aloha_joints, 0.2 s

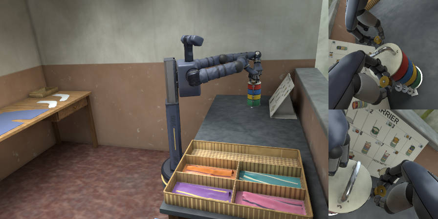R joints 99 -4 -94 70 65 -100 106, 596 59 1009, 0 0 -100, 82 -58 0, 17, tips 16 30 124, 24 62 125, 6 63 124, -10 43 56, -22 42 51. L joints 95 20 -92 31 130 -95 -90, 653 185 1006, 0 0 -100, 24 97 0, 17, tips 15 -30 124, 24 -61 125, 7 -63 126, -10 -43 56, -22 -42 51. Torso joints 655. Base. Camera -105 -2141 1630, -4 94 -34, 100 1 -8
[1.656, 0.356, -1.613, 0.546, 2.272, -1.654, -1.579, 0.17, 0.015, -0.030, 0.124, 0.024, -0.061, 0.125, 0.007, -0.063, 0.126, -0.010, -0.043, 0.056, -0.022, -0.042, 0.051, 1.735, -0.061, -1.642, 1.223, 1.137, -1.747, 1.842, 0.18, 0.016, 0.030, 0.124, 0.024, 0.062, 0.125, 0.006, 0.063, 0.124, -0.010, 0.043, 0.056, -0.022, 0.042, 0.051, 0.655, 0.000, 0.000, 0.000]

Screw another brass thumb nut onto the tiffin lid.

[1.655, 0.354, -1.614, 0.542, 2.271, -1.654, -1.581, 0.02, 0.016, -0.048, 0.118, 0.022, -0.052, 0.122, 0.006, -0.051, 0.120, -0.010, -0.043, 0.056, -0.022, -0.042, 0.051, 1.733, -0.061, -1.641, 1.221, 1.138, -1.749, 1.839, 0.03, 0.016, 0.031, 0.124, 0.024, 0.061, 0.125, 0.006, 0.062, 0.124, -0.011, 0.043, 0.056, -0.021, 0.041, 0.051, 0.655, 0.000, 0.000, 0.000]
